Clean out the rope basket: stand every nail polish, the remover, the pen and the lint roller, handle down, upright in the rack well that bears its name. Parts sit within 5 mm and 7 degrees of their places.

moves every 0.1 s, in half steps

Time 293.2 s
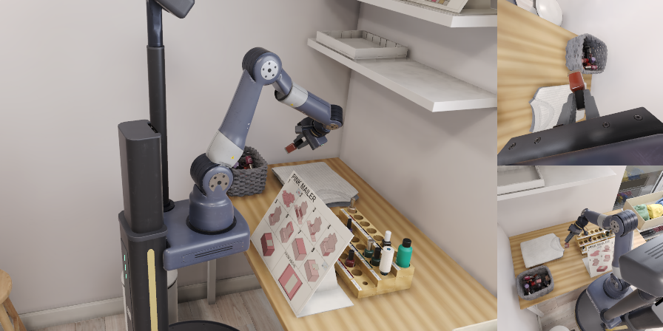C526 R555684676462570560447430547017e515594610

R547486474513484471500
R551492475513484471500
R555500474513484471500
R558506471511482472500
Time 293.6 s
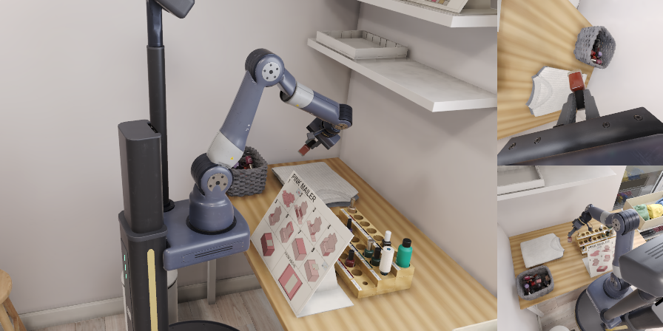C526 R568682670470571564425442531017e518595608

R562514470509482473500
R567522466508482471500
R568530462508484471500
R571538459506484471500
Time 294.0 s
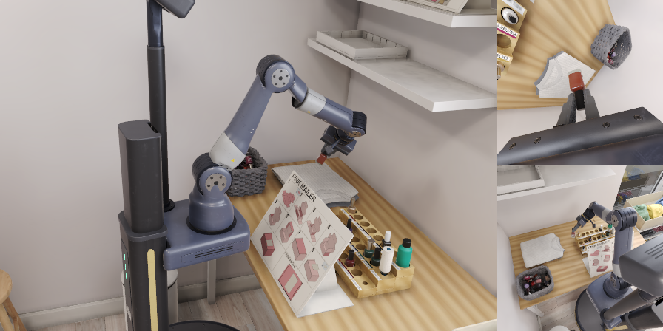C526 R583686663477573565411458516017e527599606

R572546454504482472500
R570550453504482472500
R567552452504482472500
R566554448504482472500
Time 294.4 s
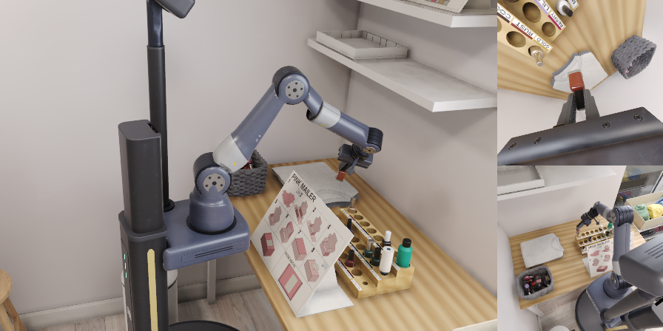C526 R598698653484574565403478501017e539607603

R562554447503482474500
R552554450501484475500
R540554459500486479500
R527550470500490485500
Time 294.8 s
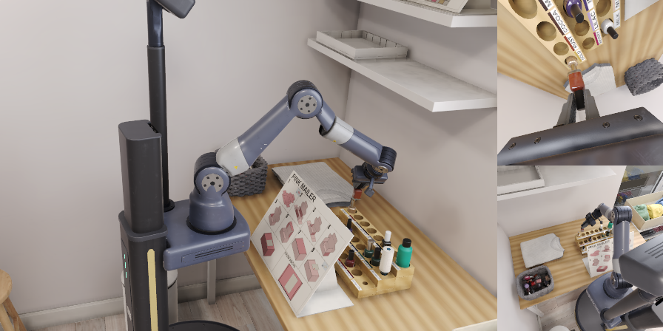C526 R610710642489576564401495488017e548616599

R515548481500494492500
R507544490501498496500
R501538496
R498532499499500498500
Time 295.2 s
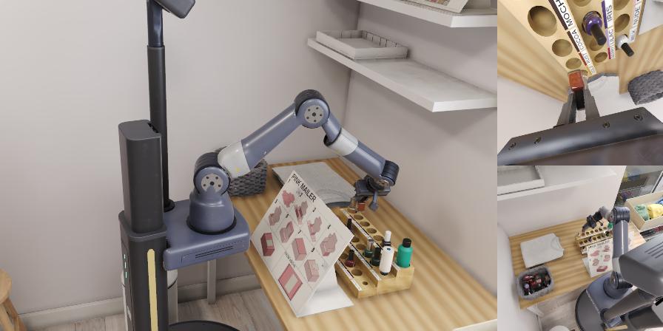C526 R613720640490576564401500485017e553622598

R498522499
R498512499
hold
hold
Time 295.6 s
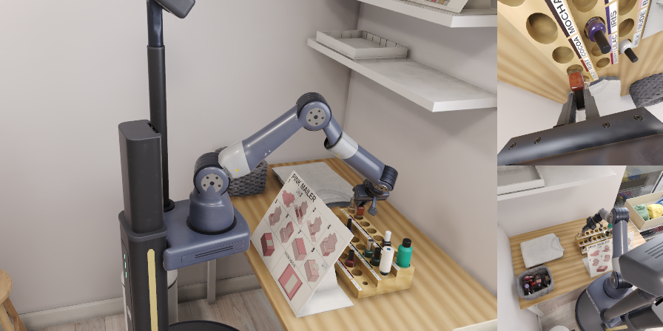C526 R613724640490576564401500485017e555623598

R498498501
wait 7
R498500499502500501500
R498502499505500503500
R498506499507500502500
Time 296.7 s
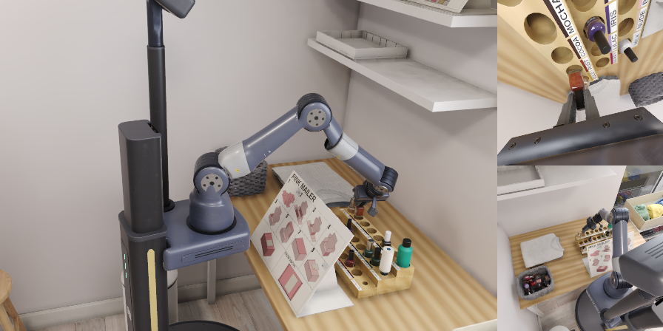C526 R613724640489575565401499485017e555624598

R498506499507500502500
R498508499
R498510499
R498510499
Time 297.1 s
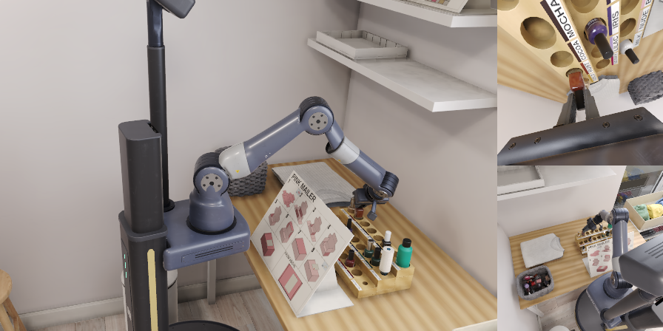C526 R613726640489573568401498485017e557627597

R498510499
R499510498
R500510500
R498510501
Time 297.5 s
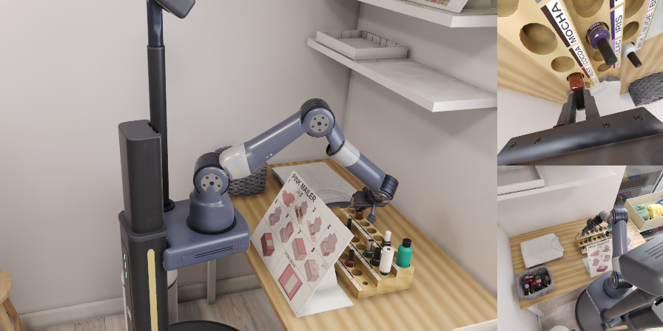C526 R613729639489573568401498485017e558628597

R498510501
R498510499
R498508499
R498508499
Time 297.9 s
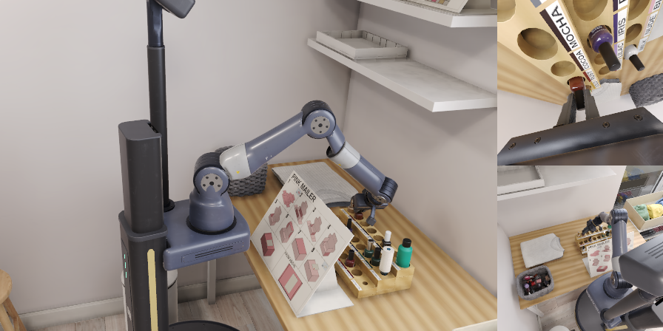C526 R613731640489573568401499485017e559629597

R498498499
hold
hold
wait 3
R500498500500500500515
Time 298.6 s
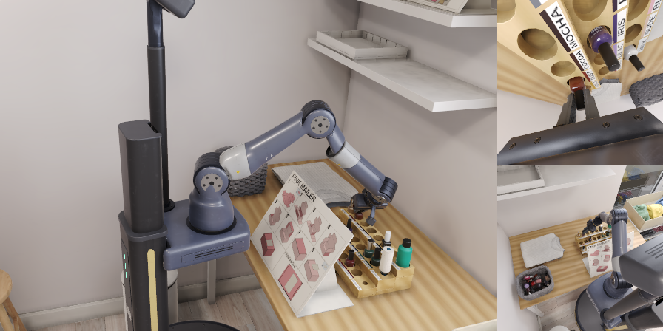C526 R613731640489573567401499485017e558629597

R500498500500500500509
hold
hold
hold
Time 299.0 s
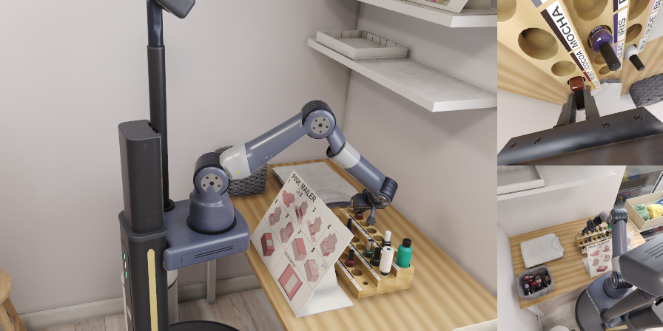C526 R613731640489573567401498485020e559629597

hold
R498498499
R499494496
R498486494
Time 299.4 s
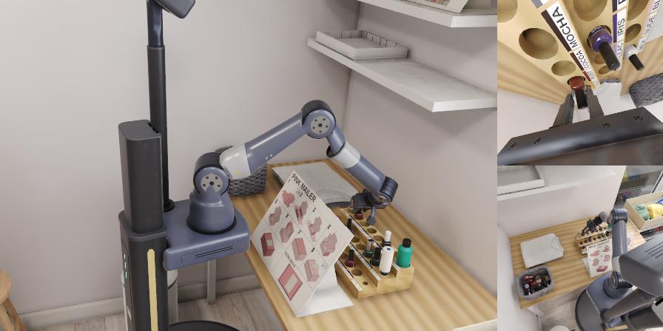C526 R613730639489573567401498485026e558629597

R500478492
R499470490
R501460489
R501450489
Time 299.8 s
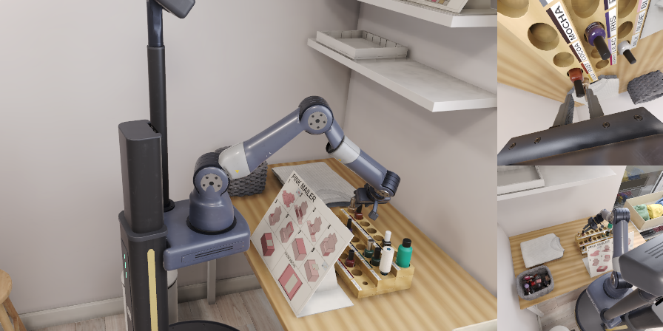C526 R613723637489573567401498485026e556626596

R499446490
R497452490
R498466494
R499480496
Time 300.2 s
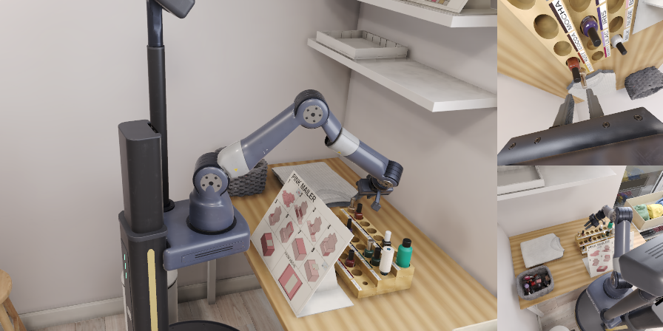C526 R613714636489573567401498485026e552621595

R499492498
hold
hold
R494498508499500502500
R489498520498500507500
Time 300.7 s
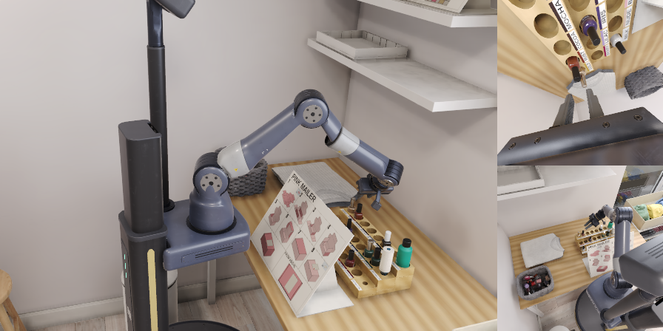C526 R613714636488573567401498485026e552620595

R482496538496500514500
R474496553491502521500
R463496567486502525500
R456494573485504527500
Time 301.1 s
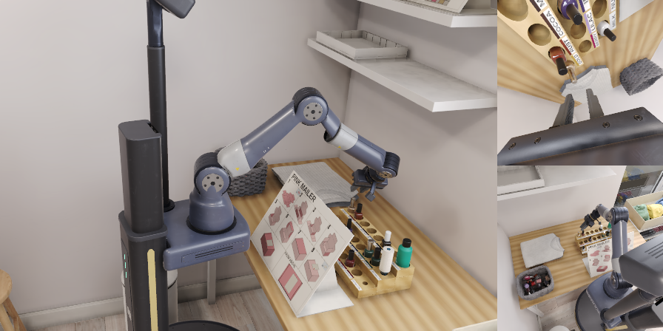C526 R608713647478575562402483487026e552620602

R452494572483504528500
R451494570480504526500
R449494569478504525500
R448496567477504523500
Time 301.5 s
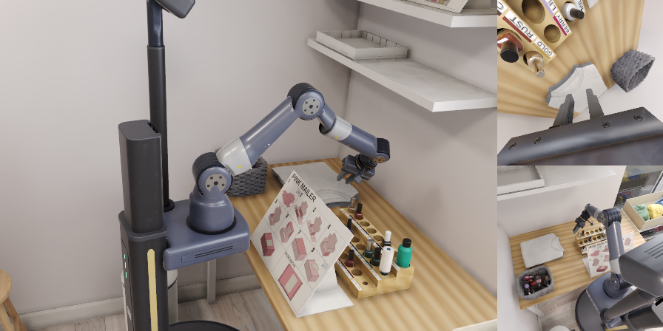C526 R597712663465578552408462495026e550620613

R445496563477506521500
R445494561474506520500
R444492558474506518500
R443496554471508516500
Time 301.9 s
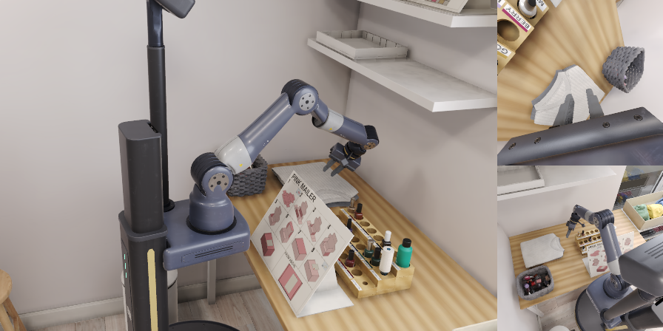C526 R586712677455580538415448507026e546621624

R442496552471508515500
R440498551470508513500
R438500547470510511500
R438500547469510507500
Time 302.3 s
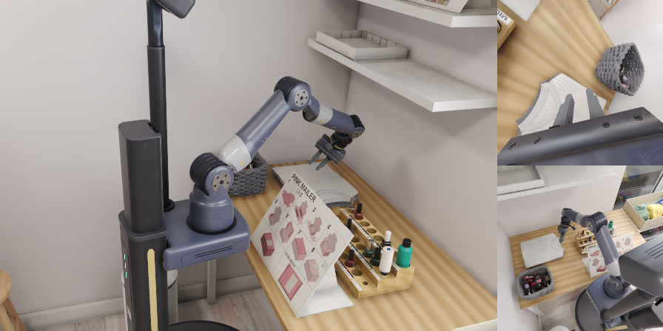C526 R573712688449583522421444526026e541622634

R439502542468510505500
R437504541468510505500
R436504537468510503500
R435504535468512499500
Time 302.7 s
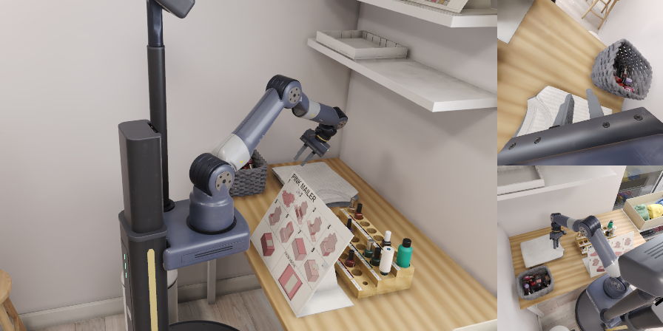C526 R559713698447585505425451545026e535623644

R435506533468512497500
R434508531468512497500
R433510529469512494500
R433510527468512490500
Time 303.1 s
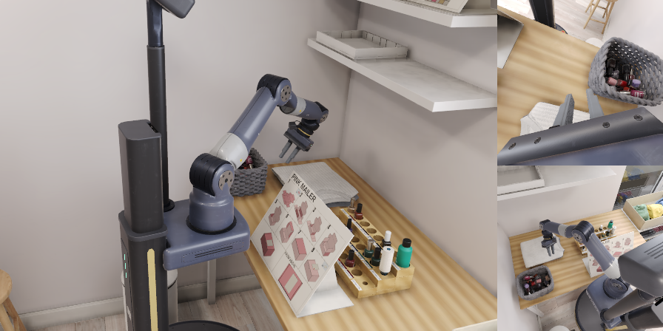C526 R545715705450586489429467562026e527625653

R432512526470512488500
R434512523470514488500
R433512521471514485500
R433512519472512483500
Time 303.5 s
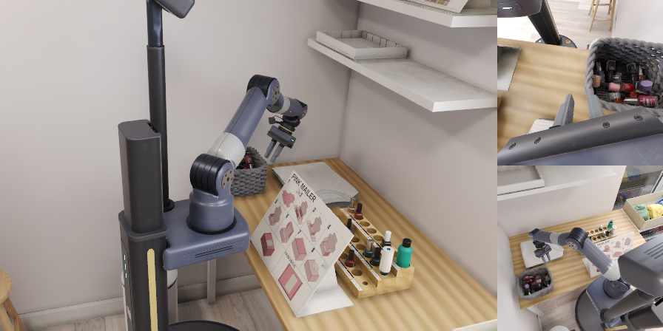C526 R530718711457586473434490574026e519628661

R430512518474514480500
R434512517475514478500
R433510513477514477500
R432512511479512477500
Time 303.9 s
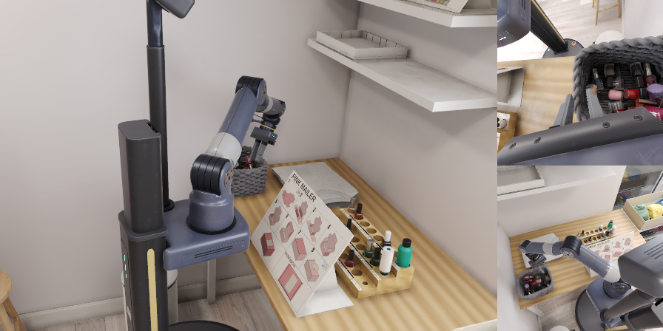C526 R515721715467586460443516580026e508632668

R438516509481512476500
R448520507483510478500
R461526503489508482500
R470534502492506488500
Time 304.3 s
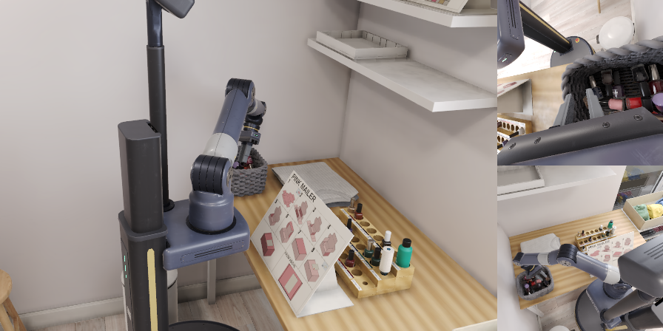C526 R504725717478584451453535581026e500636673

R479544500496504493500
R489550499499502496500
R495552497
R499552498
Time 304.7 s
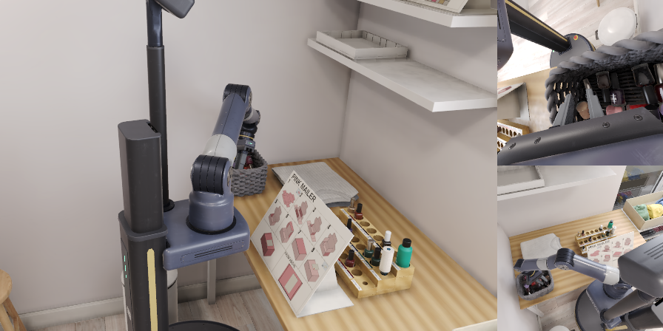C526 R501736717480584449456539581026e498642676

R500548500500500500500
R499542498
R499528498
R499516498
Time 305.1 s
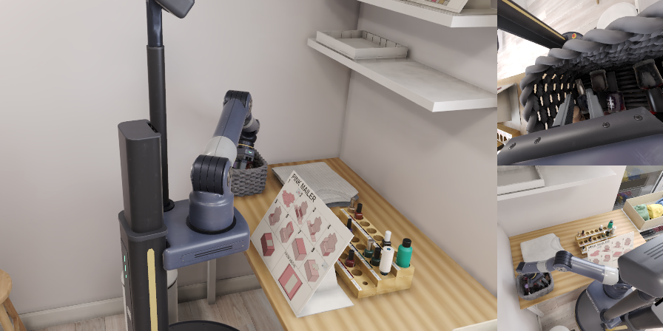C526 R501746717480584449456539581026e498648679

R499506498
R499502498
hold
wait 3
R501498498
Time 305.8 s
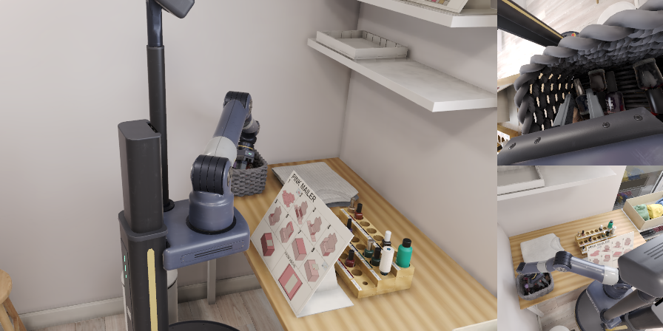C526 R501747718480584449456539581026e498649679

R501498496
hold
hold
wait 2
R499502496
